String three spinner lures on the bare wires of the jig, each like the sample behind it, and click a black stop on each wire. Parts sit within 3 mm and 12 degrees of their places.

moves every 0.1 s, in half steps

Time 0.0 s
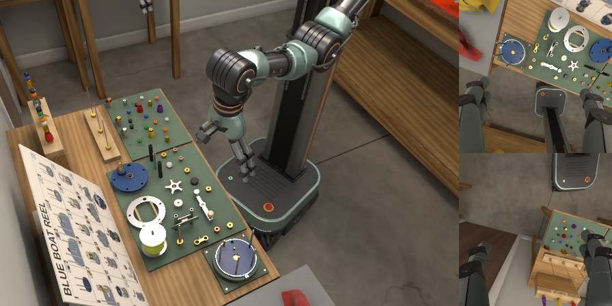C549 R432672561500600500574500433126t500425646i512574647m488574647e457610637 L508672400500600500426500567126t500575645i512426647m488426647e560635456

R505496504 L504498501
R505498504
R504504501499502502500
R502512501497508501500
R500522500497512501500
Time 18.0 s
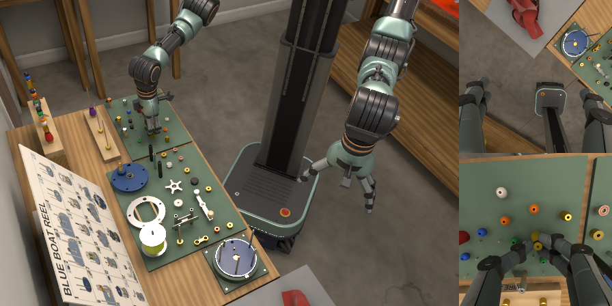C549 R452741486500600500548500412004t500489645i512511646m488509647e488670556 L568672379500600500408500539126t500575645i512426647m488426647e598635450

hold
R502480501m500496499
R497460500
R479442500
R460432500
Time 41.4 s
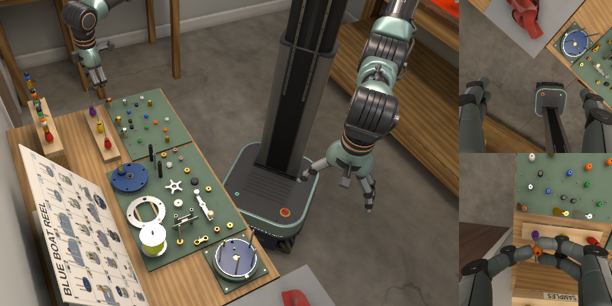C549 R406714504501600500562499422005t500488629i512510630m488510630e456648568 L568672379500600500408500539126t500575645i512426647m488426647e598635450

R463490476i500498499
R481496489m500497499
R494498498t500502499
Ri500497499
R502498501i500498499
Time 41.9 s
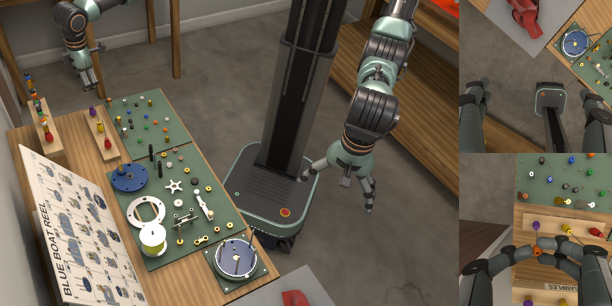C549 R402714502500600500562500422004t500488629i512510630m488509630e456648561 L568672379500600500408500539126t500575645i512426647m488426647e598635450

Rm500498499
hold
hold
R504498501
R506500502
R503502503
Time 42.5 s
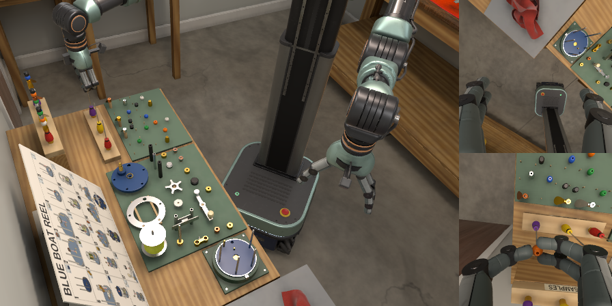C549 R402715502500600500562500422004t500488629i512509630m488509630e456648561 L568672379500600500408500539126t500575645i512426647m488426647e598635450

R503504503
R503506500
R504508501
hold
R503500503
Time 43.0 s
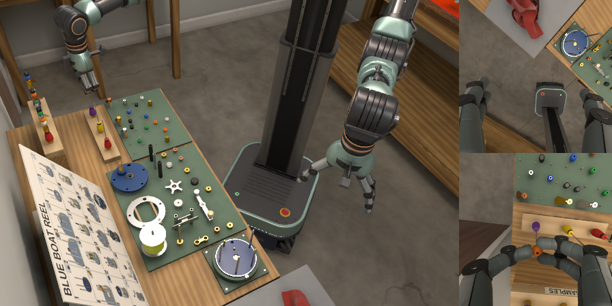C549 R402717502500600500562500422004t500488629i512509630m488509630e456649560 L568672379500600500408500539126t500575645i512426647m488426647e598635450

hold
hold
R503514500
R503532500
R504550501
R502556501
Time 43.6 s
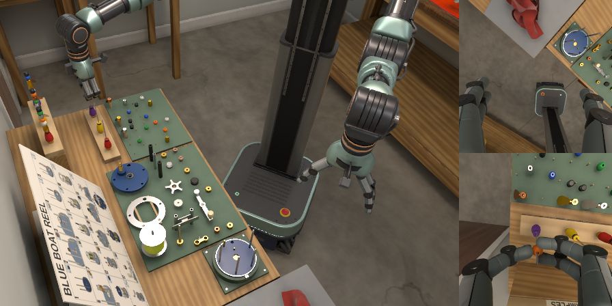C549 R402725502500600500562500422004t500488629i512509630m488509630e458650557 L568672379500600500408500539126t500575645i512426647m488426647e598635450

R503556503
R504548501
R504534501
R503520500
R502508501t500501500i500499500m500499500
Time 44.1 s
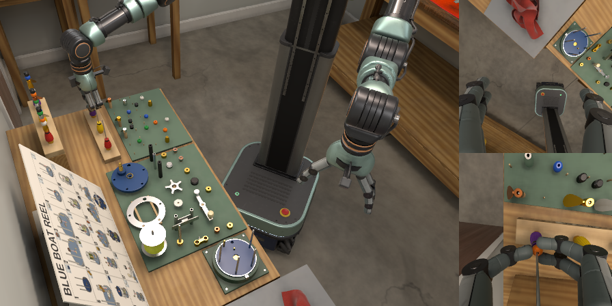C549 R402735502500600500562500422004t500488629i512509630m488509630e460652551 L568672379500600500408500539126t500575645i512426647m488426647e598635450

Rt500499500i500501500m500501500
R503498503t500498500i500502500m500502500
Rt500496500i500504500m500504500
Rt500495500i500505500m500505500
Ri500506500m500506500
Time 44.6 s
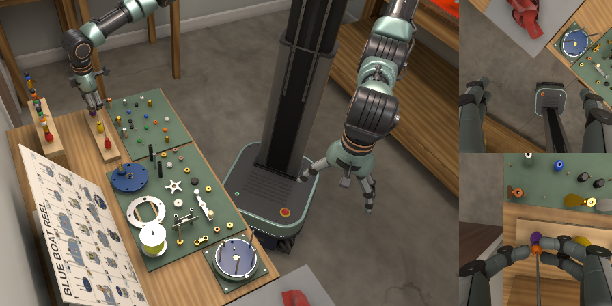C549 R402736502500600500562500422013t500484630i512514630m488514631e460652551 L568672379500600500408500539126t500575645i512426647m488426647e598635450

Ri500504500m500504500
Ri500502500m500502500
hold
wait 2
R512484508
R524472515
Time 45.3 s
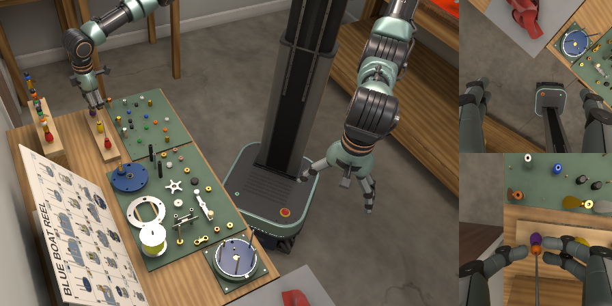C549 R403734502500600500562500422018t500482630i512516630m488517631e460652552 L568672379500600500408500539126t500575645i512426647m488426647e598635450

R547478522500498500500
R573490523498496499500
R595502516498492499500
R608506507500492500500
R615510499501492498500
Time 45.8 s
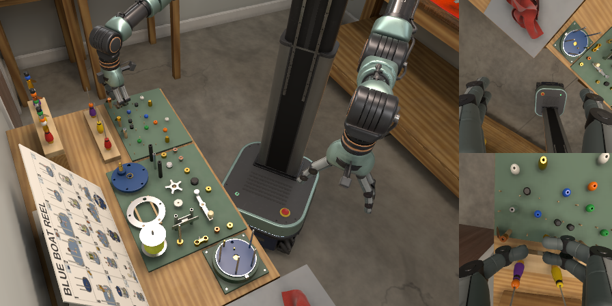C549 R425733506499600500566500425018t500482630i512516630m488517631e466657571 L568672379500600500408500539126t500575645i512426647m488426647e598635450

R615510496501492498500
R615510496498492499500
R615510496498492499500
R608508498500492500500
R596508499500490500500
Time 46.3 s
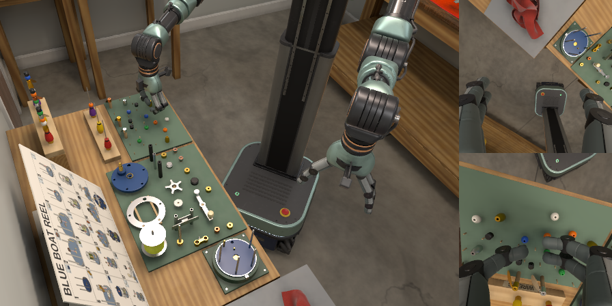C549 R453736505500600500572500430018t500482630i512516630m488517631e482665578 L568672379500600500408500539126t500575645i512426647m488426647e598635450

R577506500501490498500
R554504499501492498500
R527502500500496500500
R510500501
hold
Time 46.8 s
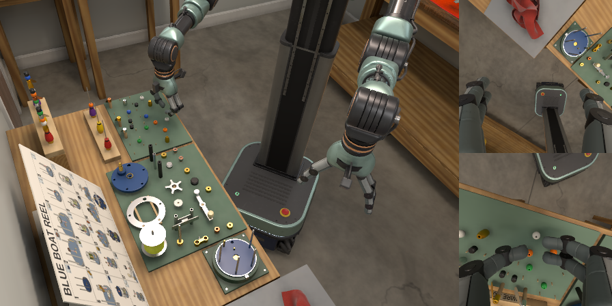C549 R463737505500600500575500434018t500482630i512516630m488517631e492669579 L568672379500600500408500539126t500575645i512426647m488426647e598635450

hold
hold
hold
R502518501
R502538501
R502548501
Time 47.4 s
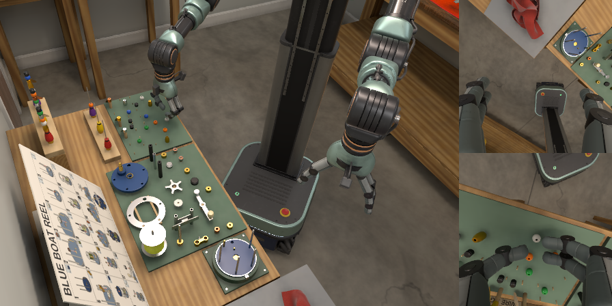C549 R463741505500600500575500434018t500482630i512516630m488517631e493670578 L568672379500600500408500539126t500575645i512426647m488426647e598635450

R500548503
R502540501
R502526501
R502510501
R502502501
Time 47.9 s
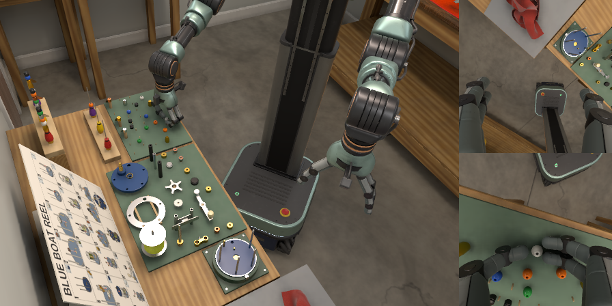C549 R463750505500600500575500434017t500482630i512516630m488516631e495671575 L568672379500600500408500539126t500575645i512426647m488426647e598635450

hold
Rt500505500i500496500m500496500
Rt500506500i500495500m500495500
Rm500495500
Rt500504500i500495500m500495500
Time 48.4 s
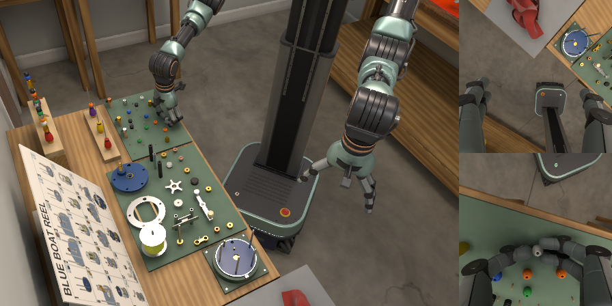C549 R463750505500600500575500434008t500487629i512512630m488512631e495671575 L568672379500600500408500539126t500575645i512426647m488426647e598635450

Rt500503500i500495500m500495500
Rt500498500i500498500m500499500
Rt500500499i500500499m500499499
R500496503t500501498i500499498m500499498
R499480502
R494460500t500503498i500498499m500498499
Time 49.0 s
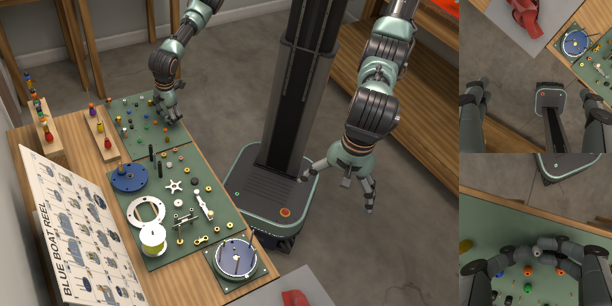C549 R462748505500600500575500434006t500488629i512510630m488510630e495671575 L568672379500600500408500539126t500575645i512426647m488426647e598635450

R472448499t500503499
R445442500
R422440498
R408442497
R405446497m500497499
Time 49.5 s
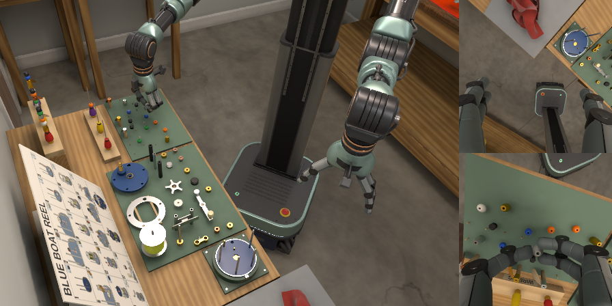C549 R444733504500600500575500434005t500488629i512510630m488510630e479665576 L568672379500600500408500539126t500575645i512426647m488426647e598635450

R408446497i500498499
R408446497
R406446498
R406446498
R406446498
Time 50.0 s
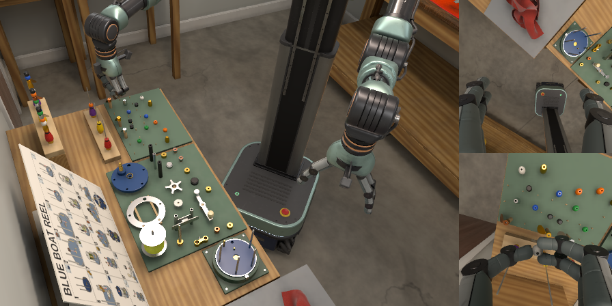C549 R419720503500600500575500434004t500488629i512510630m488510630e463654571 L568672379500600500408500539126t500575645i512426647m488426647e598635450

R413454496
R418462497
R438478499
R457490500
R479498500
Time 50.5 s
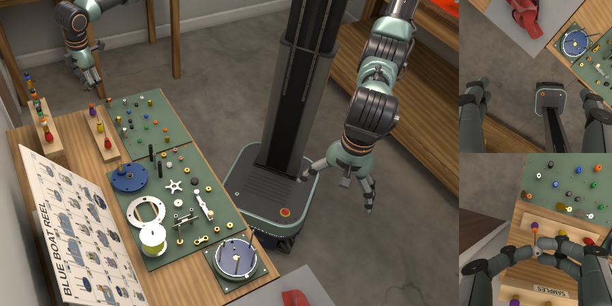C549 R402714502501600500575499434004t500488629i512510630m488510630e456648562 L568672379500600500408500539126t500575645i512426647m488426647e598635450

hold
hold
R503498503
hold
hold
R503500500
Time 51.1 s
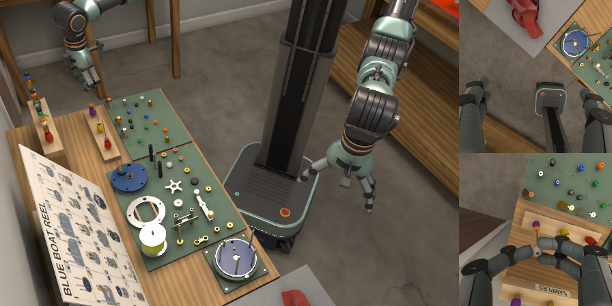C549 R401714502500600500575500434004t500488629i512510630m488510630e456648561 L568672379500600500408500539126t500575645i512426647m488426647e598635450

R503502500
R502504501
R503504503
R504506501
R504508501
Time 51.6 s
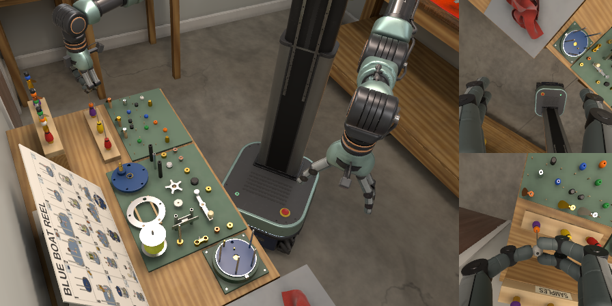C549 R401716502500600500575500434004t500488629i512510630m488510630e456648560 L568672379500600500408500539126t500575645i512426647m488426647e598635450

hold
hold
hold
R503512503
R503526503
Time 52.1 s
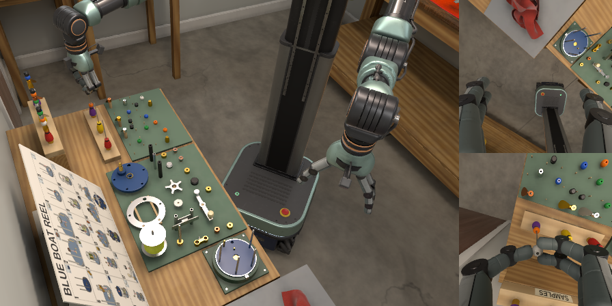C549 R401718502500600500575500434004t500488629i512510630m488510630e457649559 L568672379500600500408500539126t500575645i512426647m488426647e598635450

R502540501
R502548501
R503548500
R504540501
R503526500
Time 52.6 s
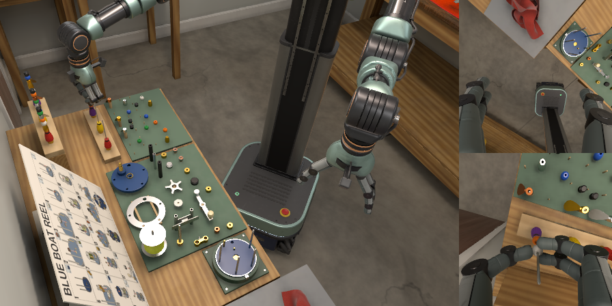C549 R401730502500600500575500434004t500488629i512510630m488509630e459651554 L568672379500600500408500539126t500575645i512426647m488426647e598635450

R503516503i500498500
R503506503t500501500i500499500m500499500
Rt500499500i500501500m500501500
Rt500498500i500503500m500502500
Rt500496500i500504500m500504500
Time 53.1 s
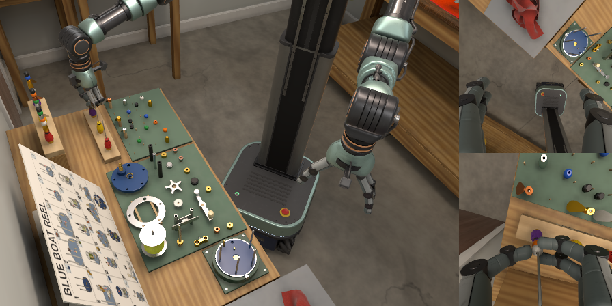C549 R401733502500600500575500434006t500487629i512511630m488510630e460652552 L568672379500600500408500539126t500575645i512426647m488426647e598635450

Rt500495500i500505500m500505500
Rt500497500
Rt500498500m500503500
Rm500502500
Ri500501500
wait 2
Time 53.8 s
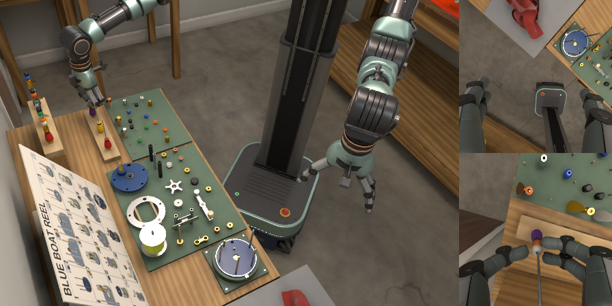C549 R401733502500600500575500434016t500483629i512516630m488516630e460652552 L568672379500600500408500539126t500575645i512426647m488426647e598635450

R511484509
R520474520
R544480535500508500500
R567496545500518500500
R590510546500528500500
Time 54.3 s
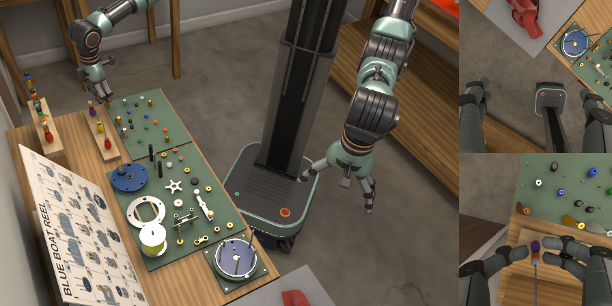C549 R409730508500600500571500430017t500483629i512516630m488516630e461653567 L568672379500600500408500539126t500575645i512426647m488426647e598635450

R602516544498534499500
R606520542500536497500
R603520540500536497500
R600520537498538499500
R592518535500538500500
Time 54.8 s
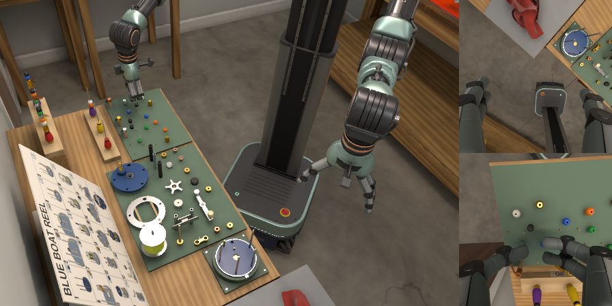C549 R436735519500600500545500411017t500483629i512516630m488516630e469654588 L568672379500600500408500539126t500575645i512426647m488426647e598635450

R567512527500536500500
R550508519500534497500
R526504510500522497500
hold
R502498501
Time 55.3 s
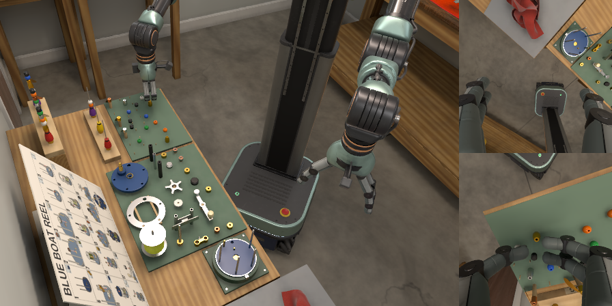C549 R446737523500600500524500403017t500483629i512516630m488516630e473654594 L568672379500600500408500539126t500575645i512426647m488426647e598635450

hold
R502500501
R502518501
R502536501
R502546501
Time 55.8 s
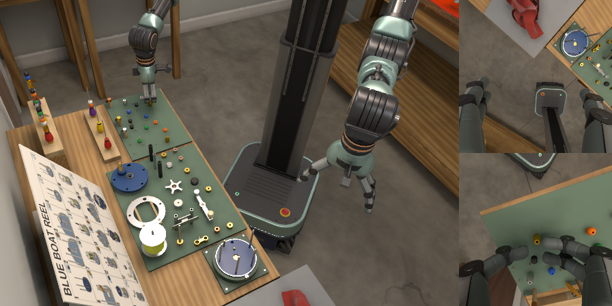C549 R446741523501600500524500403017t500483629i512516630m488516630e475657592 L568672379500600500408500539126t500575645i512426647m488426647e598635450

R502546501
R502536501
R503524503
R502510501
hold
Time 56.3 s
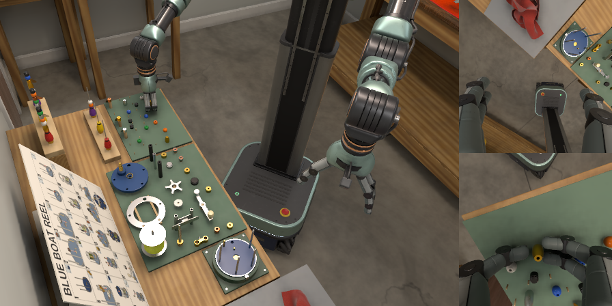C549 R446750523501600500524500403017t500483629i512516630m488516630e480661588 L568672379500600500408500539126t500575645i512426647m488426647e598635450

hold
Rt500504500i500496500m500496500
Rt500505500m500495500
Ri500496500
Rt500504500i500495500m500495500
Rm500495500
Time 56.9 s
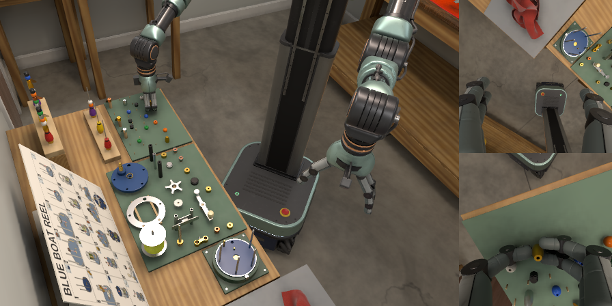C549 R446750523501600500524500403008t500487629i512512630m488512631e480661588 L568672379500600500408500539126t500575645i512426647m488426647e598635450

Rt500498500i500498500m500501500
Rt500500499i500500499m500499499
Rt500502498i500499499m500499498
Ri500500499m500498499
Rt500502499
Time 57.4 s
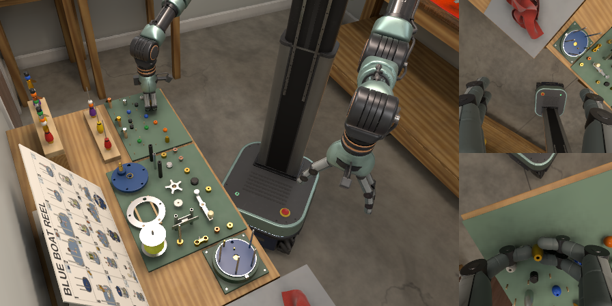C549 R446750523501600500524500403007t500487629i512511630m488511630e480661588 L568672379500600500408500539126t500575645i512426647m488426647e598635450

Ri500499500
Rt500501500
hold
R502494501i500498499
R500478500t500502499
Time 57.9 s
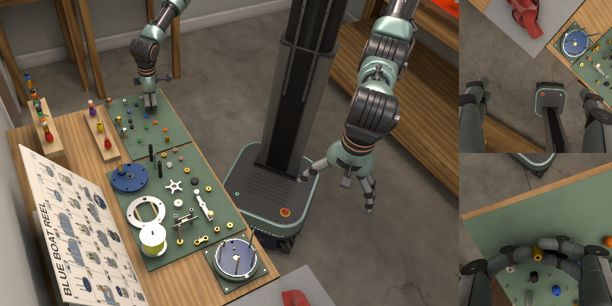C549 R446750523501600500524500403007t500487629i512511630m488511630e480661588 L568672379500600500408500539126t500575645i512426647m488426647e598635450

R494458498m500498499
R475438489
R453428481
R436426470
R425426464
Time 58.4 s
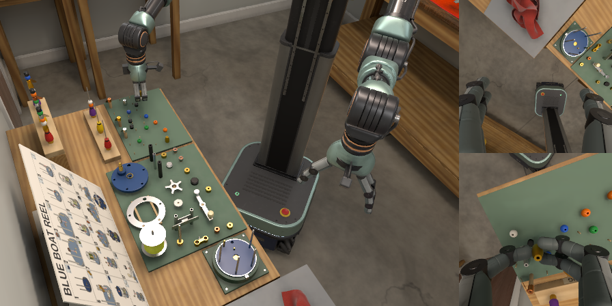C549 R437735519500600500524500403006t500488629i512511630m488511630e469654588 L568672379500600500408500539126t500575645i512426647m488426647e598635450

R422430464
R424432466
R422430464
R421432463500500503500
R422446464
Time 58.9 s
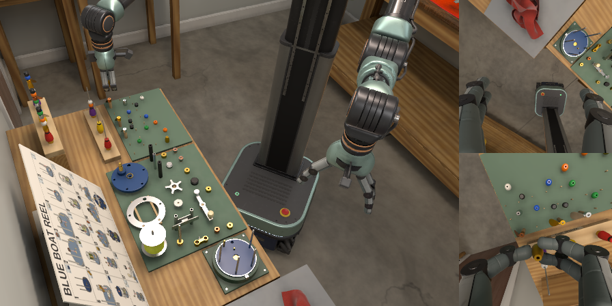C549 R416718509500600500524500403006t500488629i512511630m488511630e458648576 L568672379500600500408500539126t500575645i512426647m488426647e598635450

R425464464
R440484472
R459498480i500498499
R481502491t500503499m500497499
R496500499
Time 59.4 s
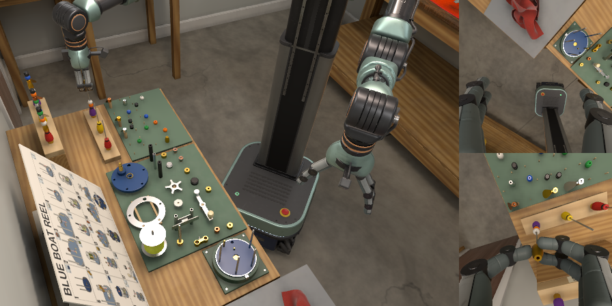C549 R402714502501600500524500403006t500488629i512510630m488511630e456648561 L568672379500600500408500539126t500575645i512426647m488426647e598635450

hold
R503498503
hold
hold
hold
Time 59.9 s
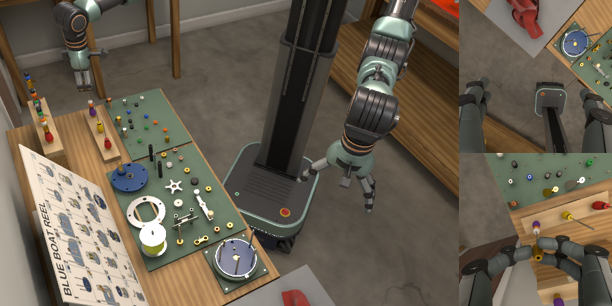C549 R402714502500600500524500403005t500488629i512511630m488510630e456648561 L568672379500600500408500539126t500575645i512426647m488426647e598635450

hold
R503498503
R502500501
R502502501
R503502500
R504506501
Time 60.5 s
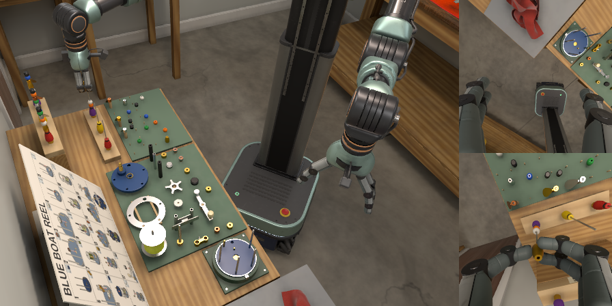C549 R402715502500600500524500403005t500488629i512511630m488510630e456648560 L568672379500600500408500539126t500575645i512426647m488426647e598635450

R504506501
R503504503
hold
hold
hold
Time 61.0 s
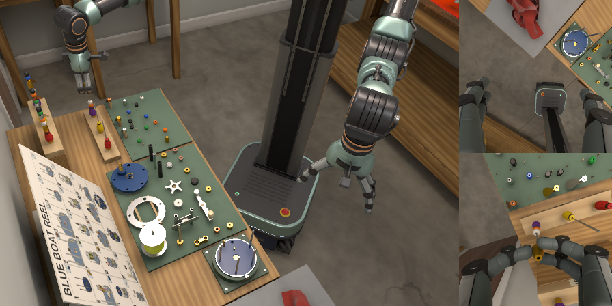C549 R402717502500600500524500403005t500488629i512511630m488510630e456649560 L568672379500600500408500539126t500575645i512426647m488426647e598635450

R504514501
R504532501
R504544501
R502544501
R502538501
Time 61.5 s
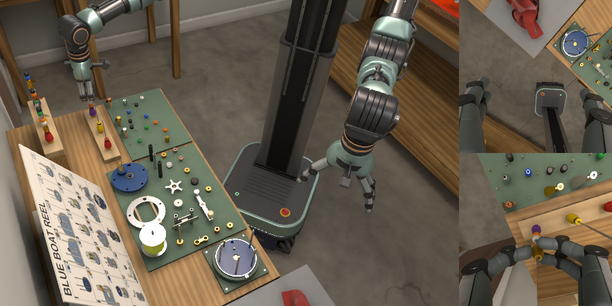C549 R402725502500600500524500403005t500488629i512510630m488510630e458651556 L568672379500600500408500539126t500575645i512426647m488426647e598635450

R502522501t500502499m500498499
R504510501500500500500t500501500i500499500m500499500
Rt500499500i500501500m500501500
Rt500498500i500502500m500502500
Rt500496500i500504500m500504500
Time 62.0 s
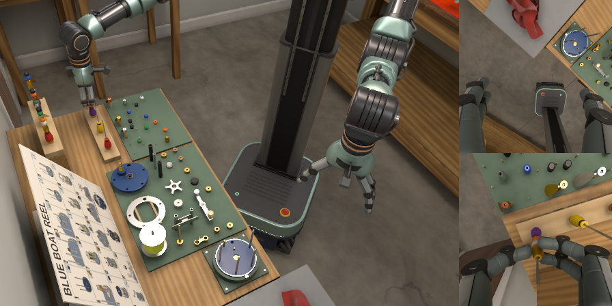C549 R402729502500600500524500403007t500487629i512511630m488511631e459651554 L568672379500600500408500539126t500575645i512426647m488426647e598635450

Rt500496500i500505500m500504500
Rm500504500
Rm500503500
Rt500499500
hold
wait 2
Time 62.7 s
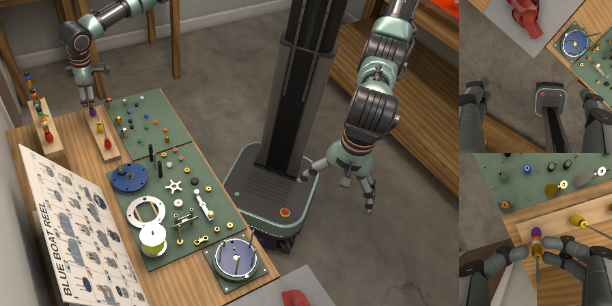C549 R402729502500600500524500403017t500483629i512516630m488516631e459651555 L568672379500600500408500539126t500575645i512426647m488426647e598635450

R503472503
R503448503
R505430504500502500500
R513432509500508500500
R537446522500524500500
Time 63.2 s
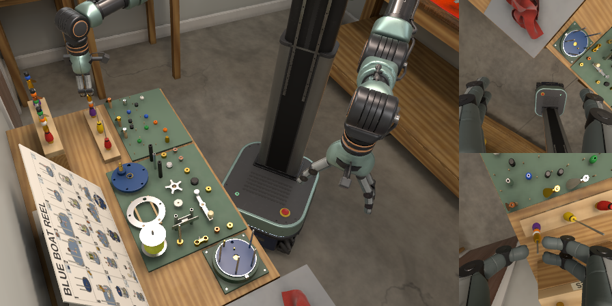C549 R402717503500600500521500402017t500483629i512516630m488516631e456649561 L568672379500600500408500539126t500575645i512426647m488426647e598635450

R562468533500536500500
R579496531498542499500
R578522517498544499500
R566554491500544497500
R549576465500544497500
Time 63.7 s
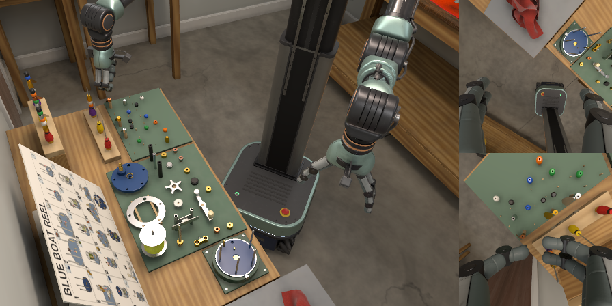C549 R419719507500600500485500401017t500483629i512516630m488516631e460651575 L568672379500600500408500539126t500575645i512426647m488426647e598635450

R533582449500544500500
R525574450500542500500
R519558460500544500500
R514540475499542502500
R506518490500526503500
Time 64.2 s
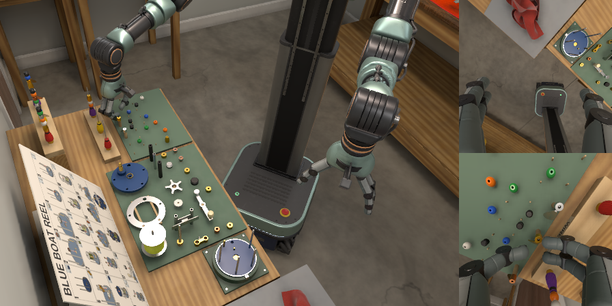C549 R425736496501600500449500414017t500483629i512516630m488516631e470661560 L568672379500600500408500539126t500575645i512426647m488426647e598635450

hold
R502498501
hold
hold
hold
